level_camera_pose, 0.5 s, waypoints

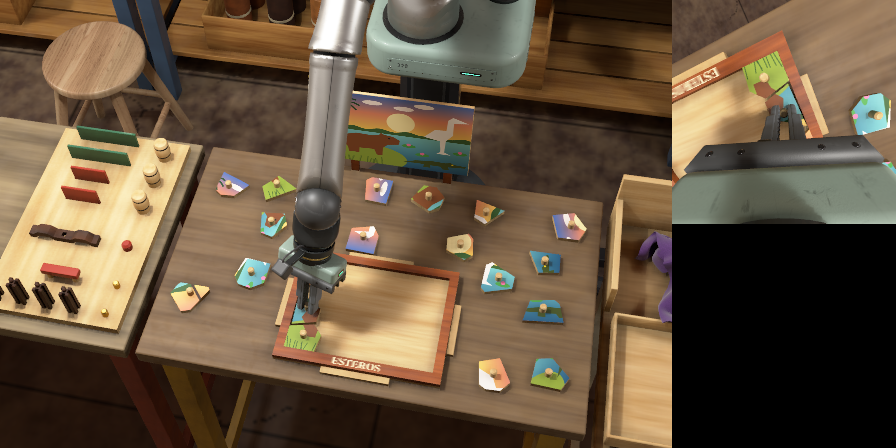R -121 1450 858, -14 96 -25, -86 1 52, 11. Base. Camera 1480, -4 81 58, 100 5 0
R470862464486596475414501552011 B500500500

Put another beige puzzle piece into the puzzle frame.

R469863464486596475414501552008
